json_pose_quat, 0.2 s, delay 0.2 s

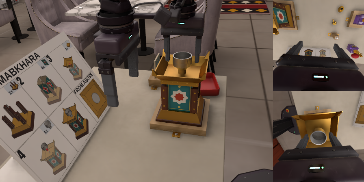R 419 77 973, 0 1 -100, 100 4 0, 72. L 495 332 1021, 0 0 -100, 0 100 0, 110. Camera 297 763 1296, 31 -79 -53, -94 -32 -8
{"right": {"position": [0.419, 0.077, 0.973], "rotation": [0.002, -0.693, -0.721, -0.001], "gripper": 0.072}, "left": {"position": [0.495, 0.332, 1.021], "rotation": [0.001, 0.000, -1.000, 0.001], "gripper": 0.110}}

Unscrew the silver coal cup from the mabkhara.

{"right": {"position": [0.420, 0.077, 0.953], "gripper": 0.068}, "left": {"rotation": [0.001, 0.000, -1.000, 0.000]}}
